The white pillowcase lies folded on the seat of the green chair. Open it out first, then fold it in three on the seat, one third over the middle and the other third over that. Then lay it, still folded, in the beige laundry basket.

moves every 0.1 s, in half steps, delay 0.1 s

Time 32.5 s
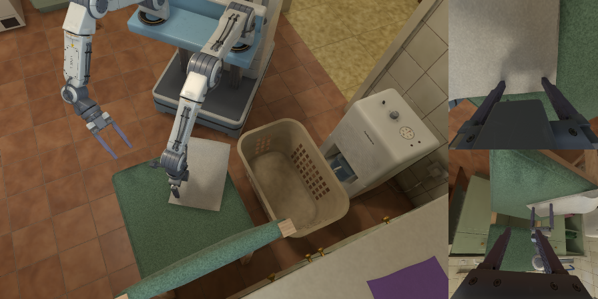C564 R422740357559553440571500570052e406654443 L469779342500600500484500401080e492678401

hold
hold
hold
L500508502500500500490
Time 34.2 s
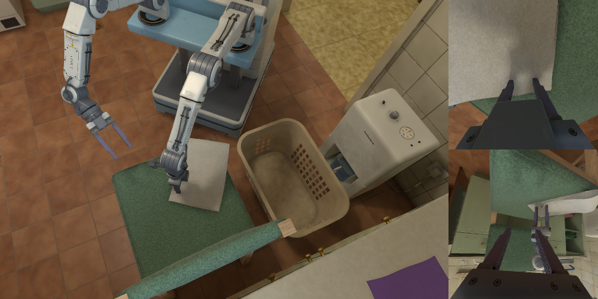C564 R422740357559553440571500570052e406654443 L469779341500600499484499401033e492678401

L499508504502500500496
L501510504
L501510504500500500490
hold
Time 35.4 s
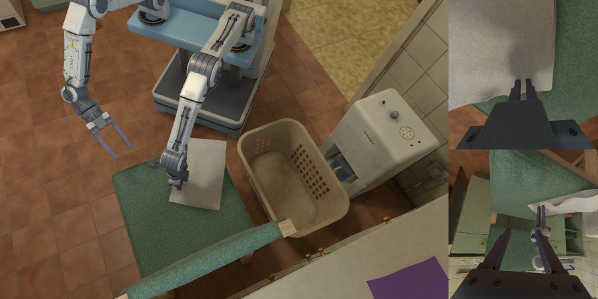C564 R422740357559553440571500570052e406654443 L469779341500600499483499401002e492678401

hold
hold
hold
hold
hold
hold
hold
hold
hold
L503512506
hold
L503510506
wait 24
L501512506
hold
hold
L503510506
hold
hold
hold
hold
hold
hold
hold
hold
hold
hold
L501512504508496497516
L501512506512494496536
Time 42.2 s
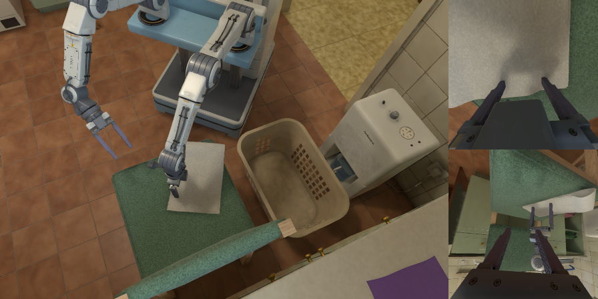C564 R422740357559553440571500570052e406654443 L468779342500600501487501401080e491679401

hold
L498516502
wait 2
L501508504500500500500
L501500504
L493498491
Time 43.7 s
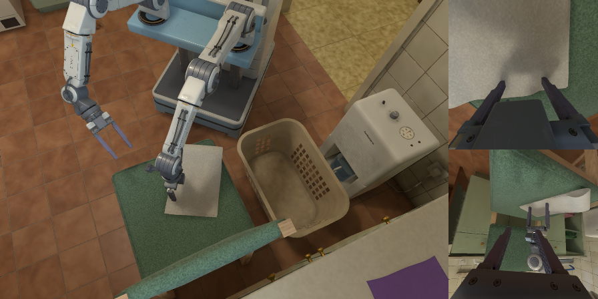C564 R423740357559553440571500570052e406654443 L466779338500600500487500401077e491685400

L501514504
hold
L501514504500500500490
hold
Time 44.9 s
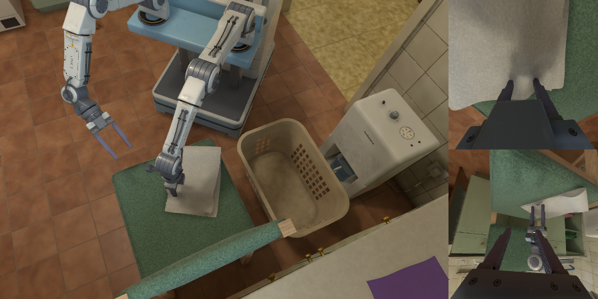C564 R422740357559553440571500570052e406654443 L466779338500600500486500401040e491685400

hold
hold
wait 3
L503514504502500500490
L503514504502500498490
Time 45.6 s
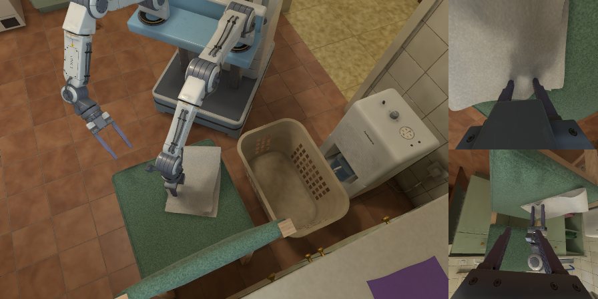C564 R422740357559553440571500570052e406654443 L466779338500600500486500401040e491684400

hold
hold
L503514504500500500490
L503514504500500500490
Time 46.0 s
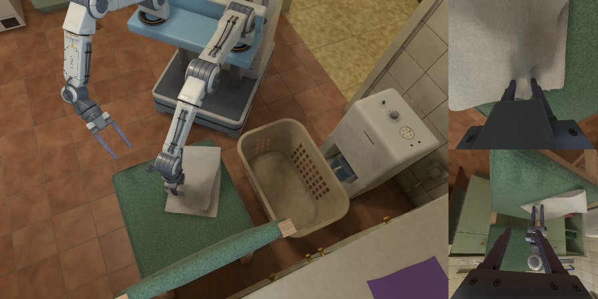C564 R422740357559553440571500570052e406654443 L466779338500600500486500401023e491685400

hold
hold
L502514502502500500490
L500514502502500500490
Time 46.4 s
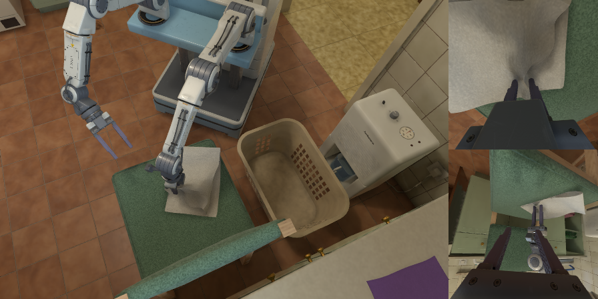C564 R422740357559553440571500570052e406654443 L466779338500600500486500401014e491684400

L501514504502500500503
hold
hold
L501514504
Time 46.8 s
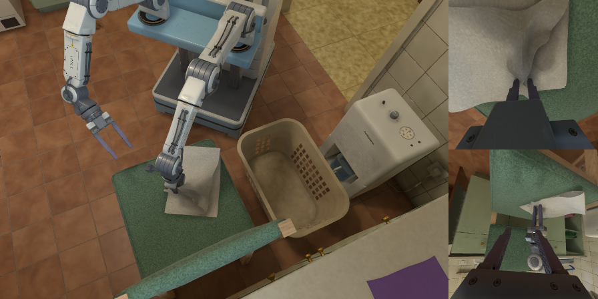C564 R422740357559553440571500570052e406654443 L466779338500600500486500401017e491685400

hold
hold
hold
L500500500500500500500
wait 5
L500504500500500500491
L500504500500500500491
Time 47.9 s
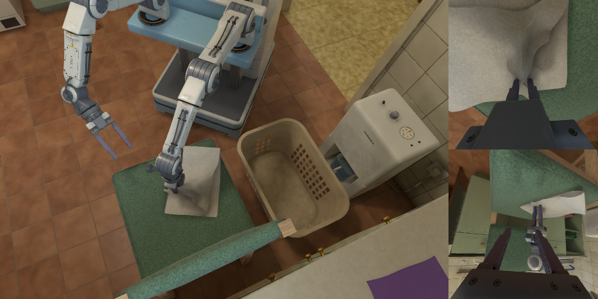C564 R422740357559553440571500570052e406654443 L466779338500600500486500401017e491684400

L500504500500500500492
hold
L500504500500500500495
hold
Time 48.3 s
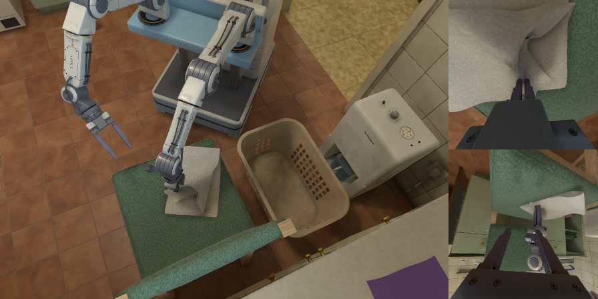C564 R422740357559553440571500570052e406654443 L466779338500600500486500401002e491685400

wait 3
L500502500
L500500500
hold
L500500500
hold
hold
L509464507500518500500
L516426514500536500500
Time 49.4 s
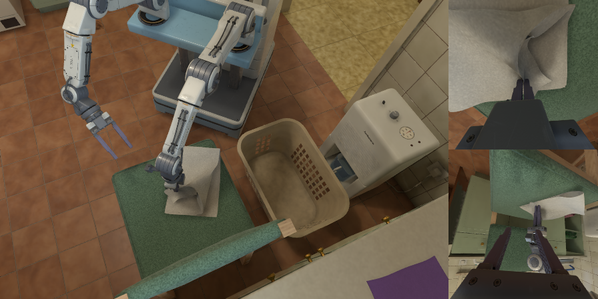C564 R422740357559553440571500570052e406654443 L466779338500600500486500401002e491684400

L525392519500552500500
L527378523500558500500
L529378522500560500500
L530376524500562500500
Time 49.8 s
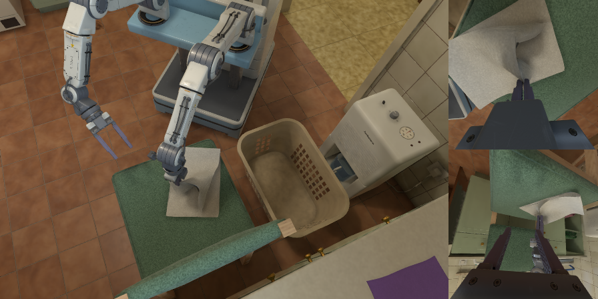C564 R422740357559553440571500570052e406654443 L469764341500600499461499408002e493671402

L531376524502566500500
L532376526502570500500
L532378528502576500500
L532378530500580500500
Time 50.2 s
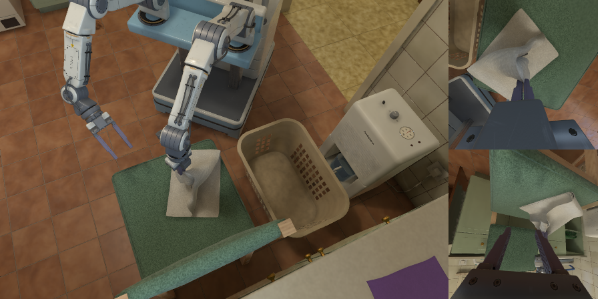C564 R422740357559553440571500570052e406654443 L474745344499600500432499426002e497655408

L533380532500584498500
L535380532500588498500
L535380532500590498500
L535386532500586500500
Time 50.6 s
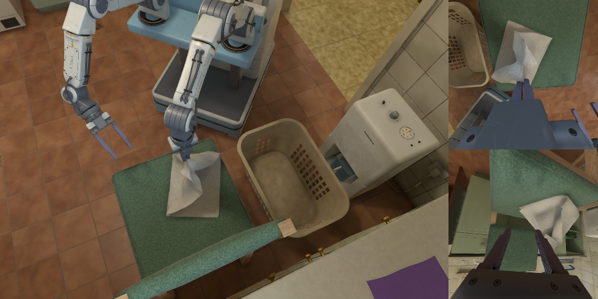C564 R422740357559553440571500570052e406654443 L479726349500600500407500463002e501643415

L525414523500564500500
L514450514502538500500
hold
hold
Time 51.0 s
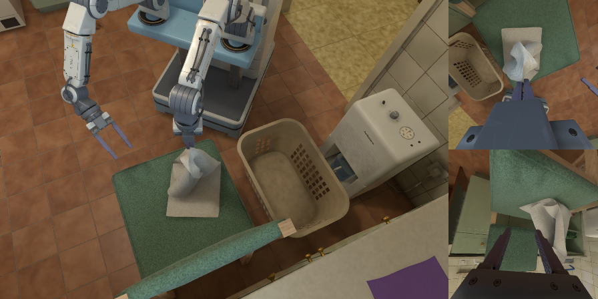C564 R422740357559553440571500570052e406654443 L483713353499600500400499495002e504635421

hold
hold
hold
hold
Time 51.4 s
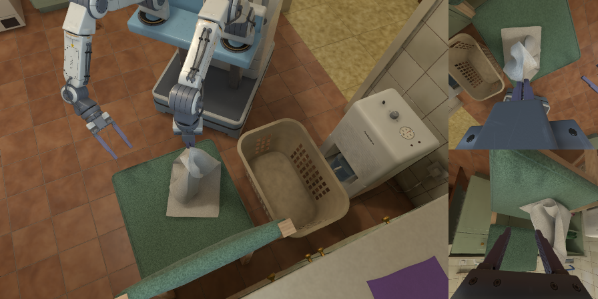C564 R422740357559553440571500570052e406654443 L483713353500600500400500496002e504635421

hold
hold
hold
hold
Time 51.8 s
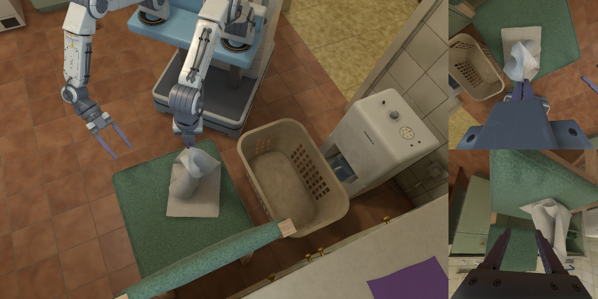C564 R422740357559553440571500570052e406654443 L483713353500600500400500496002e504635421

hold
hold
hold
hold
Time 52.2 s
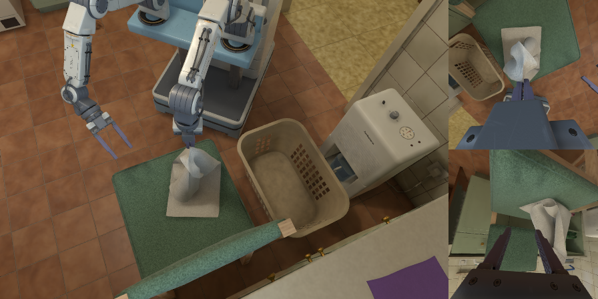C564 R422740357559553440571500570052e406654443 L483713353500600500400500496002e504635421

hold
hold
hold
hold
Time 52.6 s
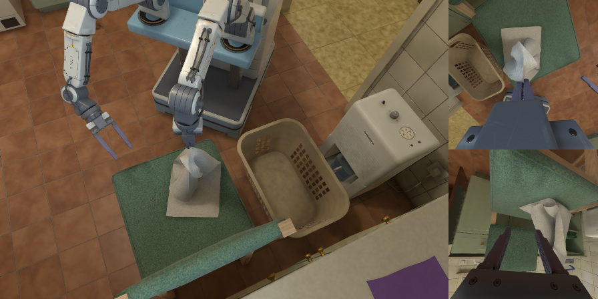C564 R422740357559553440571500570052e406654443 L483713353500600500400500496002e504635421

hold
hold
hold
hold
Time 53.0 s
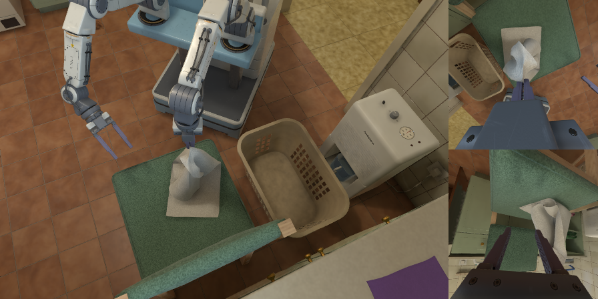C564 R422740357559553440571500570052e406654443 L483713353500600500400500496002e504635421

hold
hold
hold
hold
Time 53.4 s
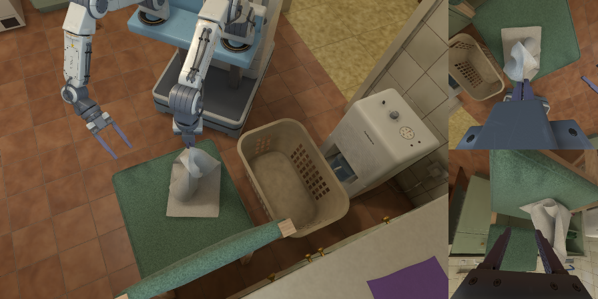C564 R422740357559553440571500570052e406654443 L483713353500600500400500496002e504635421

hold
hold
hold
R514512502483486510494
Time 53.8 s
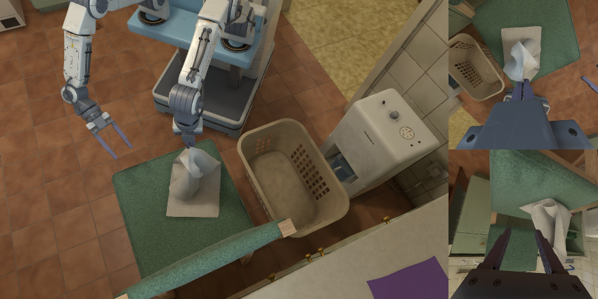C564 R422740357559553440571500570052e406654443 L483713353500600500400500496002e504635421

R531524502464470519500
R545536504449458527500
R549540503442454530500
R549540503440452532500
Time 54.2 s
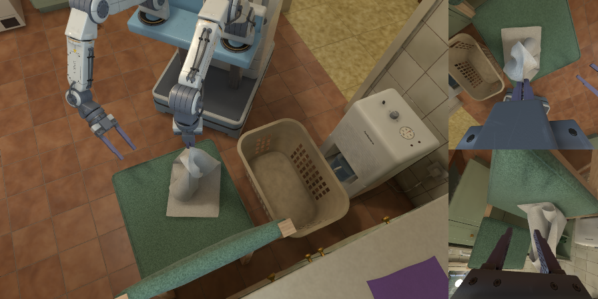C564 R427743357563549440560519578046e406656441 L483713353500600500400500496002e504635421

R551540503440452532500
R551540503440450532500
R551540505440450532500
R551542505438450533500
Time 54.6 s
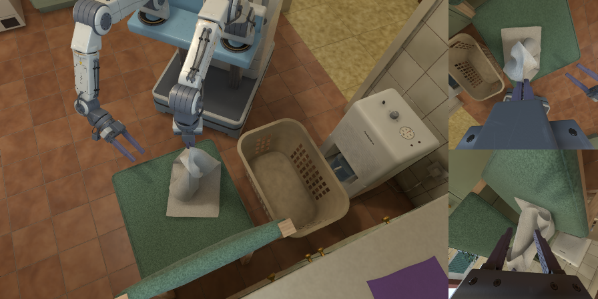C564 R435750358571542443533552579046e406664437 L483713353500600500400500496002e504635421

R551540505438452533500
R551540503438452533500
R551540503440452532500
R551540505440450532500
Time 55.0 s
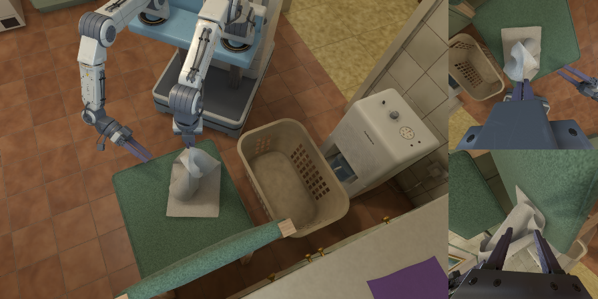C564 R442756359578537450503578562046e407673433 L483713353500600500400500496002e504635421

R551542505440450532500
R551540505440450532500
R547540504443454530500
R535528503459466522500
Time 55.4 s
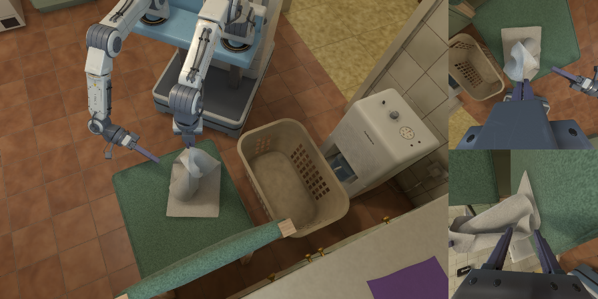C564 R450762359584537460475592531046e410682431 L483713353500600500400500496002e504635421

hold
R508506501489492506500
hold
hold
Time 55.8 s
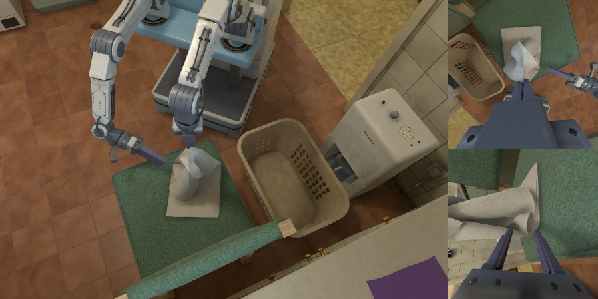C564 R454765360586537465465593514046e412686429 L483713353500600500400500496002e504635421

hold
R519508491
R536514483
R553520475
R561520472
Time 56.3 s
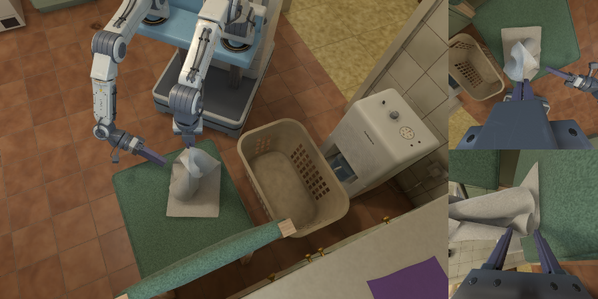C564 R456766359586538465465593514046e414687429 L483713353500600500400500496002e504635421

R562522469
R561522472
R543516478
hold
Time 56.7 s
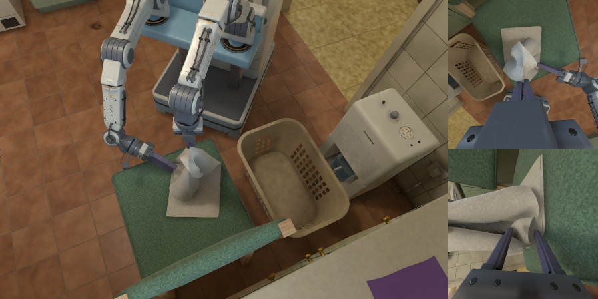C564 R465769354586538465465593514046e420693427 L483713353500600500400500496002e504635421

hold
R504500499500500500460
R502500500500500500460
R500500500500500500463
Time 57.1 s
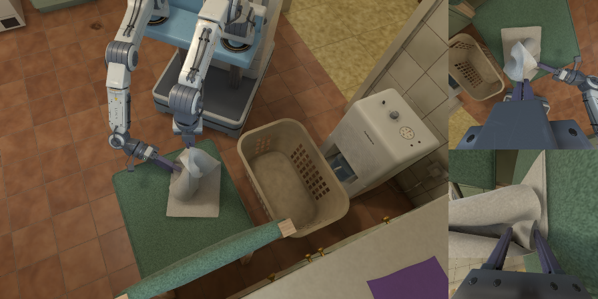C564 R468770353586538465465593514038e422695427 L483713353500600500400500496002e504635421

R500500500
hold
hold
hold
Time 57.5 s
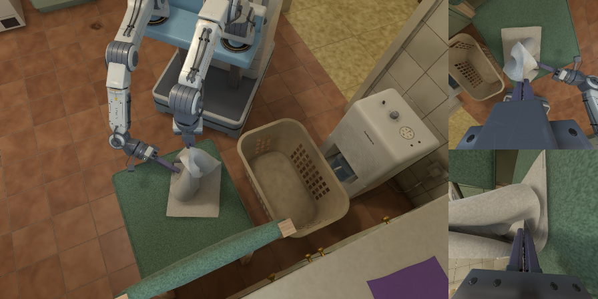C564 R468771353586538465465593514002e422695427 L483713353500600500400500496002e504635421

hold
hold
hold
hold
hold
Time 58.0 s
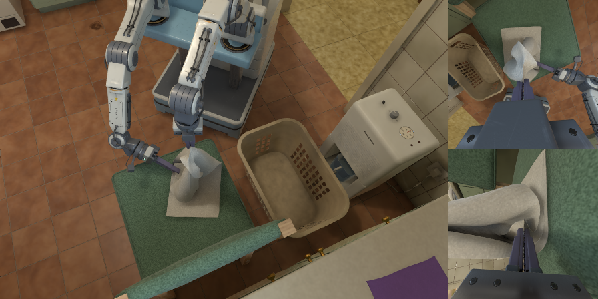C564 R468771353586538465465593514002e422695427 L483713353500600500400500496002e504635421

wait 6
R471466498481500509500 L509462521500524500500
R445434497462500519500 L520424542500548500500
R421402495445500528500 L526390561498568500500
R413392498438498533500 L530378571500576500500
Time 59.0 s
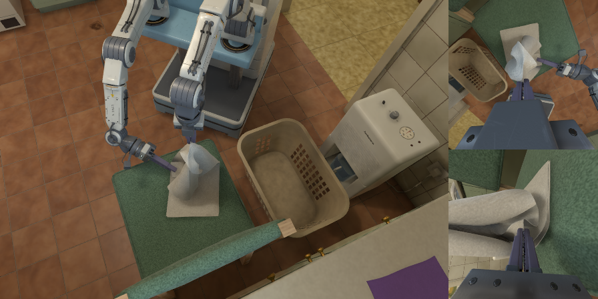C564 R464765352584538460461592504002e420690427 L484707356499600500400499509002e505633424

R409390498436498533500 L530376573500576498500
R409388500436498533500 L528374573500576498500
R410388506436498531500 L526376575500572498500
R411388512436498533500 L521376578499568496500
